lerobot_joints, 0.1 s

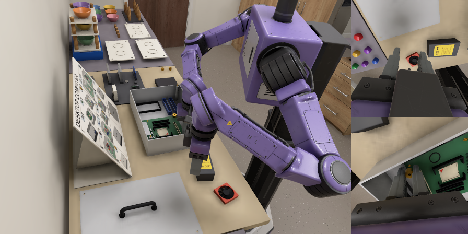R joints 64 -7 88 88 -80 -110 -147, 315 156 58, 0 0 -100, 99 15 0, 17. L joints 138 130 51 140 -50 -146 71, 280 420 170, 0 0 -100, -7 -100 0, 40. Torso joints 786. Base. Camera 328 928 740, 4 -78 -62, -99 -11 8
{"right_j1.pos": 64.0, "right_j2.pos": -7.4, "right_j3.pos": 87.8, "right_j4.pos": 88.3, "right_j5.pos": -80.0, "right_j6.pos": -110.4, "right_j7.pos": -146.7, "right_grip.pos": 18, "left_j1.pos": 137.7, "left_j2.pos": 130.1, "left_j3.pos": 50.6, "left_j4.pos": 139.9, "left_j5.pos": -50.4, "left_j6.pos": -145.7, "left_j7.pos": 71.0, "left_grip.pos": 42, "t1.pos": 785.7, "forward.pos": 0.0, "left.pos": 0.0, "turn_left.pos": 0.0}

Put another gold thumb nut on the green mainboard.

{"right_j1.pos": 62.9, "right_j2.pos": -7.5, "right_j3.pos": 88.0, "right_j4.pos": 87.9, "right_j5.pos": -81.1, "right_j6.pos": -110.6, "right_j7.pos": -156.6, "right_grip.pos": 0, "left_j1.pos": 137.6, "left_j2.pos": 130.0, "left_j3.pos": 50.8, "left_j4.pos": 139.9, "left_j5.pos": -50.3, "left_j6.pos": -145.7, "left_j7.pos": 71.0, "left_grip.pos": 42, "t1.pos": 785.1, "forward.pos": 0.2, "left.pos": 0.0, "turn_left.pos": 0.0}
